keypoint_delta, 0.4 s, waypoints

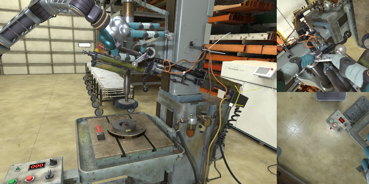R -603 -185 581, 0 100 0, 42 0 91, 202, tips 0 -119 232, 37 116 235, 0 116 235, -37 116 235. L -8 50 964, 62 55 57, -73 67 15, 43, tips 0 36 232, 37 -161 209, 0 -34 235, -37 -164 207. Camera 648, 1 26 97, 100 -3 0

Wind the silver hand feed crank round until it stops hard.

R501500500t500500500i500500500m500500500r500500500 L501505503489509502510492498t500513503i500497497m500500500r500500500
